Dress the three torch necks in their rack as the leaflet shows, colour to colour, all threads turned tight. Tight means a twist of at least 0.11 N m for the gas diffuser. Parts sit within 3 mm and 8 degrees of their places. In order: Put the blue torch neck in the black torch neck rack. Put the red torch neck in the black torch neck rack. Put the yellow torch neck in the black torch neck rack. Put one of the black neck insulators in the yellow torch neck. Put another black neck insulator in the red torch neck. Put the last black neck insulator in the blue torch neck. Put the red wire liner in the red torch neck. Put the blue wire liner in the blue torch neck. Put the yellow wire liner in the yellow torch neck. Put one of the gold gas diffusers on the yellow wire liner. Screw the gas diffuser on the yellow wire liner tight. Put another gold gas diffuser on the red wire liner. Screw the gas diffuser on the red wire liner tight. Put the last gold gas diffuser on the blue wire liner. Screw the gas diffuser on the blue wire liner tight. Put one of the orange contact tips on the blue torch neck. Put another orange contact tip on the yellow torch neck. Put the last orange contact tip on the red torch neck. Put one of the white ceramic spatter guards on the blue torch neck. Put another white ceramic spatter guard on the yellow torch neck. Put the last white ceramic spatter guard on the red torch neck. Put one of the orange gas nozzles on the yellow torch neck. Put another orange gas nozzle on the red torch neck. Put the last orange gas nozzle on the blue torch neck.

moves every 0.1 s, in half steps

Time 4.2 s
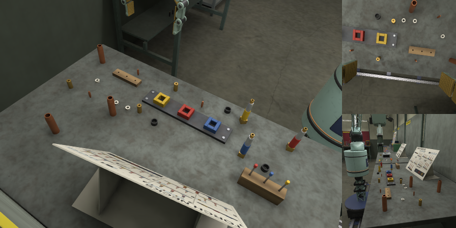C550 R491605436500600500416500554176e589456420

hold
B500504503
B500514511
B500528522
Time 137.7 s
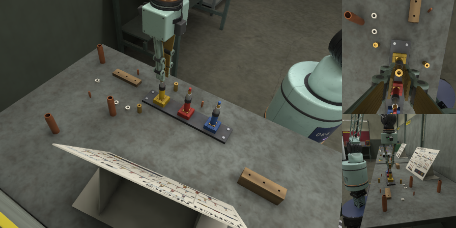C550 R501635410500600500561500579016e588469416

R499502501500578500500
R499502501500580500500
R501502501500580500500
R501502501500580500500
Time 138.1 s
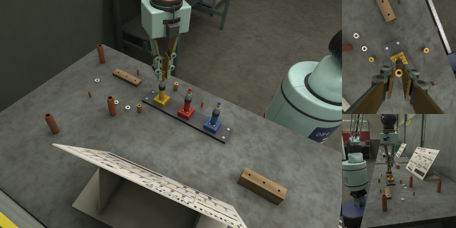C550 R501635410500600499594500535016e587469416

R503502500500582500500
R501502499501582499500
R501502499501580499500
R500502500501580499500
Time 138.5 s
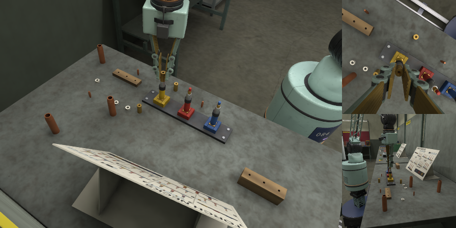C550 R502635410500600500597500477016e588469416

R500502500500582500500
R500502500500582500500
R500500500500582500500
R500500500500582500500
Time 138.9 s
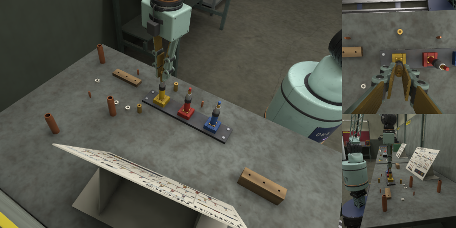C550 R502635410500600500569500428017e587469416

R499500499500582500500
R499500499500576500500
R499500499500550500500
R500500500
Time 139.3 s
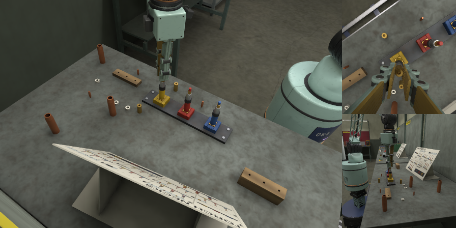C550 R502635410500600500526500403016e587470416

hold
hold
R500500500500500500515
hold
hold
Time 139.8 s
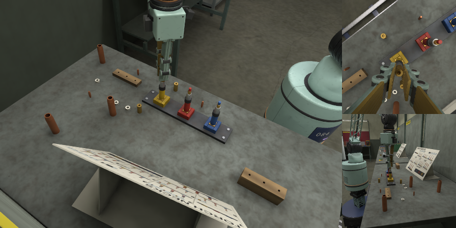C550 R502635410500600500525500403016e587470416

hold
hold
hold
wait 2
R500466500
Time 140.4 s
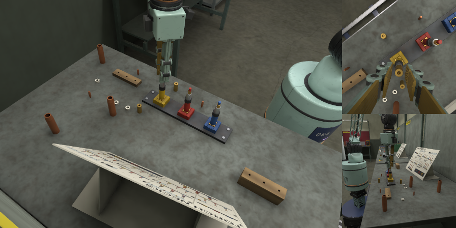C550 R502635410500600500525500403031e587470416

R495438497500496500505
R468454483499478501500
R438508467500458500503
R430564460500446497500
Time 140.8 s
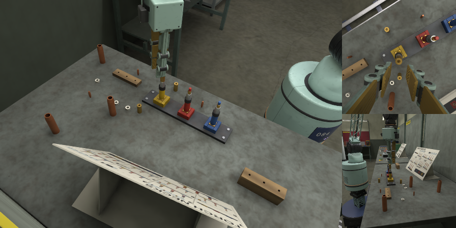C550 R496628406499600500539500408036e588469414

R441588464500440500500
R451604469499438501500
R452604470498440504503
R462588478498450504500
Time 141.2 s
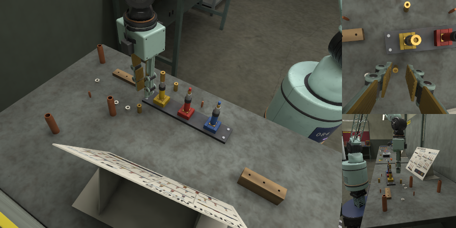C550 R484647400502600500573499432034e569482410

R475566484498462504500
R486540491498478504500
R495520497
hold
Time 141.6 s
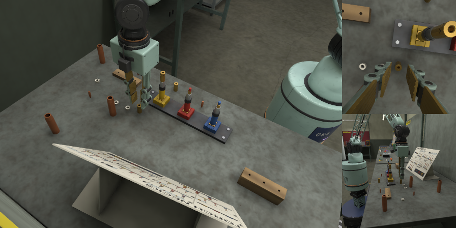C550 R481657398501600500584499446037e562488408

hold
hold
R500502500
hold
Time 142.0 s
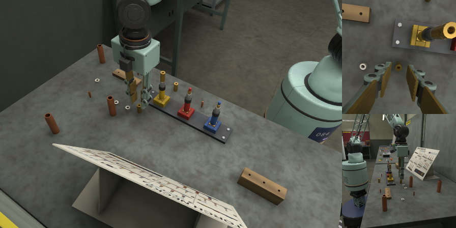C550 R481657398500600500584500446037e562488408

hold
R500518500
R499534499
R499544499
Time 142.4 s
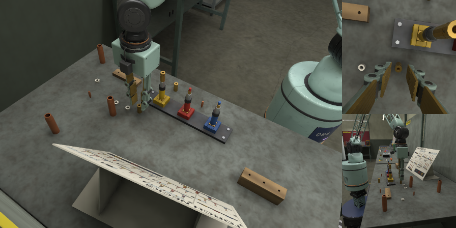C550 R481661398500600500584500446037e560489408

R500536500
R500522500
hold
hold
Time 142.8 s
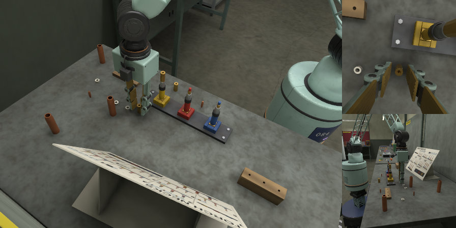C550 R481666398500600500584500446037e558492407

R500498500500500500463
hold
hold
hold
